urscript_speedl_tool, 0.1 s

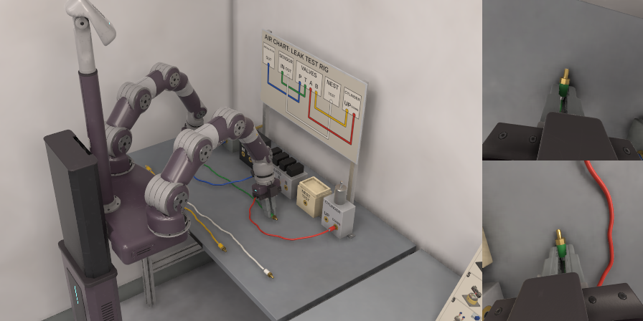R 110 1423 1817, 16 97 -21, -80 0 -59, 13. L -203 1423 2246, -15 97 21, 80 0 60, 13. Base. Camera 1438, 0 55 83, 100 0 0

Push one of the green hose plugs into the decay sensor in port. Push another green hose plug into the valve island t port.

speedl(in_tool([0.018, -0.006, -0.066, 0.01, 0.01, -0.09]), a=5) # right
rq_move(255) # right
speedl(in_tool([0.018, 0.003, -0.066, -0.01, 0.00, 0.08]), a=5) # left
rq_move(255) # left
set_base([0.000, 0.000, 0.00])
